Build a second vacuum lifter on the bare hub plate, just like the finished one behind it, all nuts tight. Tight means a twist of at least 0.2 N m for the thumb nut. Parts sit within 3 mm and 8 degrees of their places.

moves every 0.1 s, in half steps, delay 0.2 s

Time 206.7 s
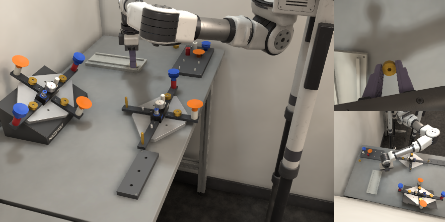C534 R472661562500600500521500402023e501586473

R522498392500408500500e572476421
R522498392499408498500e574502417
R522498392499408498500e578512419
R520498393500408500500e585496431
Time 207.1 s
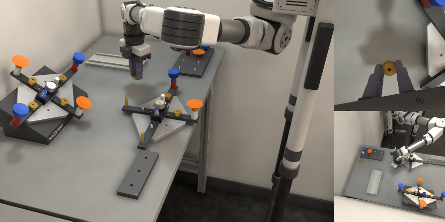C534 R476660541499600500573501432023e513582459

R521500397500412500500e586482445
R520504404499418498500e579484456
R515512424499434498500e561490469
R511516447500452500500e542494480
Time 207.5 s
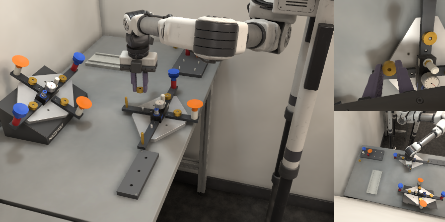C534 R480660515500600500600500501023e535581441

R504510472500474500500e520498491
hold
hold
hold
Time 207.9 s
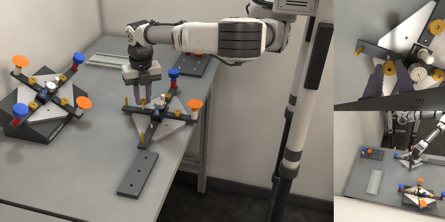C534 R482662505500600501595500530023e540580439

R497506511498498501500
R496512516498496501500
R496514514
R499512505
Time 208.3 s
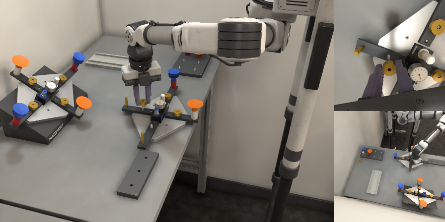C534 R482663507500600500595500531023e538581440

R500514500
R500516500
R500510500
hold
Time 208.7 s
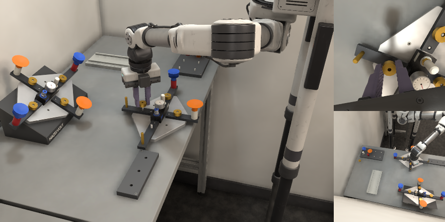C534 R482667508500600500595500532023e537582440

hold
hold
hold
R500504500
R500508500500506500500
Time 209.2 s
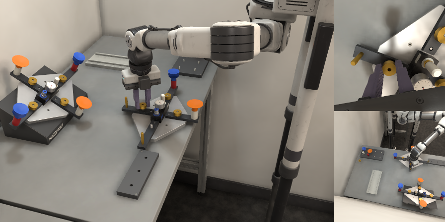C534 R482667508500600500595500532023e537583440

R500506500502544499500
R500504500502586499500e501516495
R499504498500608500500
R499504498500612500500e500518496
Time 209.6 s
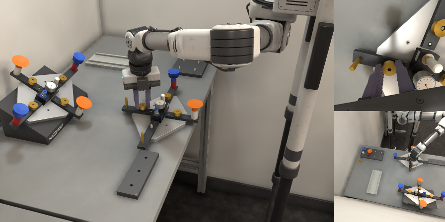C534 R482668508500600500600500501023e537585439

R499504498500610500500
R499504498500610500500e500516496
R499504498500612500500
R497504499500612500500e500516496
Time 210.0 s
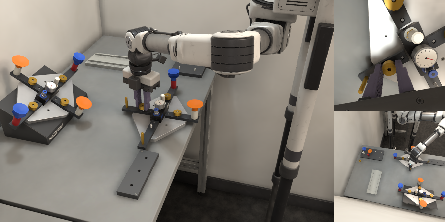C534 R482668508500600500576500435023e537588438

R497504499500612500500
R497504499500612500500e500514496
R498504501501612502500
R498504501501612502500e501512497
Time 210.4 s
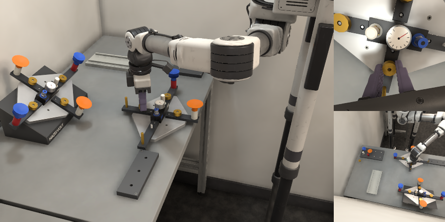C534 R482668508500600500493500400023e537592437

R498504501500612500500
R498504501500612500500e499512498
R498504501500610500500
R498504501500610500500e499510498
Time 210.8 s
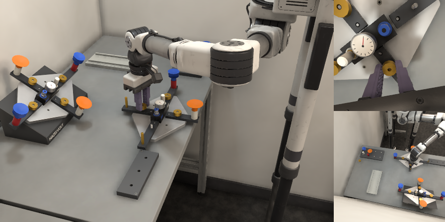C534 R482668508500600500422500437023e537594437

R498502501502612499500
R498502501502612499500e501510497
R499502503503612501500
R499502503503612501500e502512496
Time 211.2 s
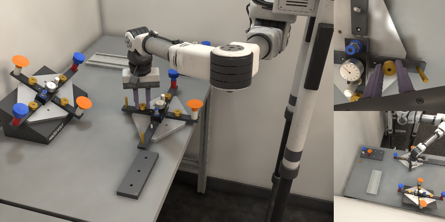C534 R482668508500600499400500504023e537596436

R499502503500612500500
R501502502500612500500e498504501
R501502502502610499500
R501502502502610499500e502508496
